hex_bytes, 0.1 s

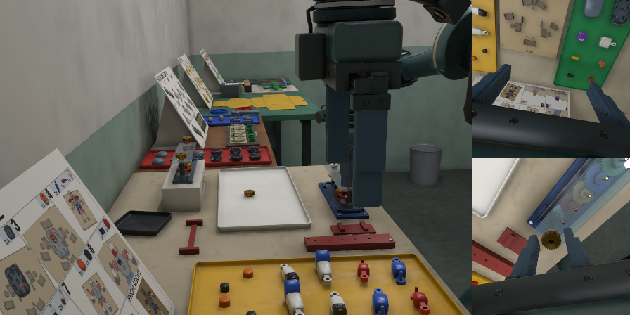R 241 345 1069, 0 100 0, 58 0 81, 36. L 93 124 414, 0 100 0, -1 0 -100, 110. Base. Camera 429, -1 26 97, 100 4 0

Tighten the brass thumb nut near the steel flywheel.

800800800800801681AB8800800800800800800000800800800
